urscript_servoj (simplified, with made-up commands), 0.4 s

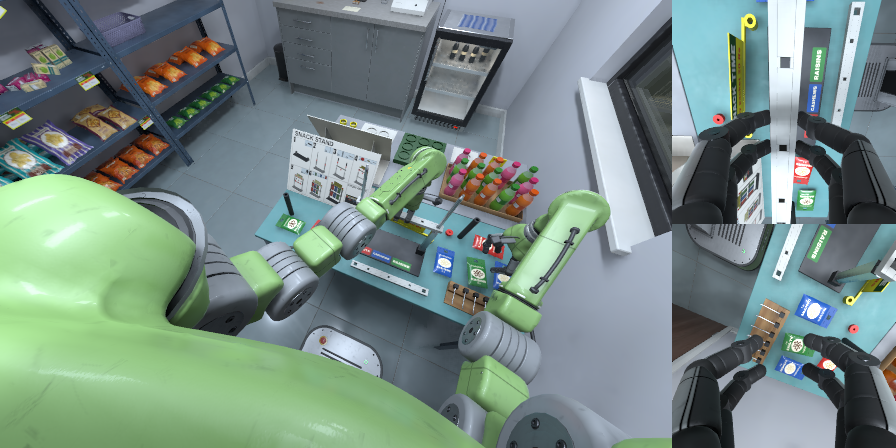R joints 14 -4 64 58 71 -160 31, 509 -303 302, 0 1 -100, 90 44 0, 42, tips 19 -29 146, 18 29 147, -18 28 146, -18 -29 146. L joints -22 32 35 28 39 -116 60, 605 -18 229, 0 0 -100, -100 1 0, 21, tips 18 18 146, 18 -19 146, -18 -19 146, -18 18 145. Torso joints 834. Base. Camera 97 26 915, 47 21 -86, 40 -92 0
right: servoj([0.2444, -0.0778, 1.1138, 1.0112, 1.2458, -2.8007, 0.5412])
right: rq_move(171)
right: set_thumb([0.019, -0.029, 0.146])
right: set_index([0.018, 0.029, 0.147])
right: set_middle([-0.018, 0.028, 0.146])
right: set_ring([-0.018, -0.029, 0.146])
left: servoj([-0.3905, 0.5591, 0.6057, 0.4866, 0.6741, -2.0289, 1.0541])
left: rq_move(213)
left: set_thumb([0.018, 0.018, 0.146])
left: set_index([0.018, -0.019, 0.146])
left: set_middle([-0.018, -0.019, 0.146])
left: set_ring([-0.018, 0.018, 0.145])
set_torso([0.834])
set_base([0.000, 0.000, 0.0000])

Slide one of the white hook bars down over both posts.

right: set_thumb([0.019, -0.028, 0.147])
right: set_middle([-0.018, 0.029, 0.147])
left: servoj([-0.3898, 0.5641, 0.5916, 0.4866, 0.6638, -2.0117, 1.0439])
left: rq_move(244)
left: set_thumb([0.019, -0.015, 0.127])
left: set_index([0.019, 0.028, 0.114])
left: set_middle([-0.017, 0.027, 0.115])
left: set_ring([-0.017, -0.026, 0.117])
set_base([0.000, 0.000, 0.0002])
